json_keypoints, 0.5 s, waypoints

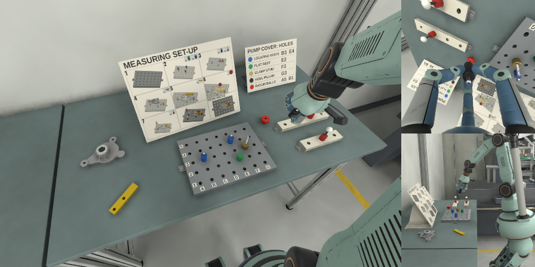R 365 -229 182, 35 -21 -91, 18 97 -16, 16, tips 0 -15 146, 14 8 146, -14 8 146. Base. Head -18 52. Camera 44 187 624, 59 -19 -79, -31 -95 0
{"arm": {"points": [322.2, -203.8, 291.1, 361.3, -246.9, 184.6, 367.8, -211.7, 178.9], "thumb": [0.0, -15.2, 145.8], "index": [14.4, 8.1, 146.1], "middle": [-14.4, 8.4, 146.2]}, "base": [0.0, 0.0, 0.000], "head": [-0.311, 0.907]}

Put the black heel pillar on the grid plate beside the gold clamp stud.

{"arm": {"points": [374.4, -138.7, 240.5, 379.9, -151.6, 120.8, 380.2, -129.4, 120.4], "thumb": [0.0, -4.4, 140.8], "index": [-1.5, 0.2, 137.2], "middle": [1.5, -0.7, 137.3]}, "base": [-0.6, 0.1, 0.000], "head": [-0.308, 0.907]}
